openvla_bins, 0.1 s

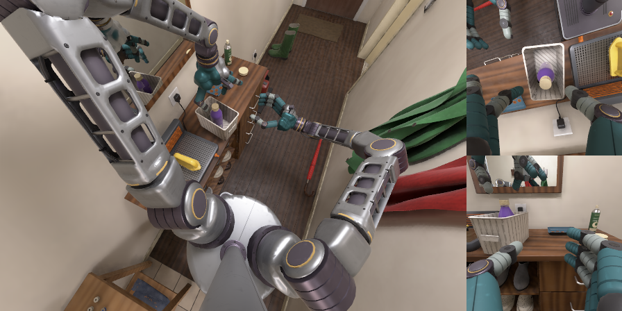R 153 -281 1129, -90 -39 16, 43 -83 35, 107, tips 0 -69 232, 37 66 234, 0 66 234, -37 67 235. L -93 -284 942, 1 35 94, -66 71 -26, 103, tips 0 67 232, 37 -155 215, 0 -65 234, -37 -164 207. Camera 1020, 0 -39 -92

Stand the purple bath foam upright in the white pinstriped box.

128 128 128 128 128 128 137 128 128 128 128 128 128 128 128 128 128 128 128 128 124 117 128 128 128 132 128 128 128 128 127 127 128 128 128 128 128 128
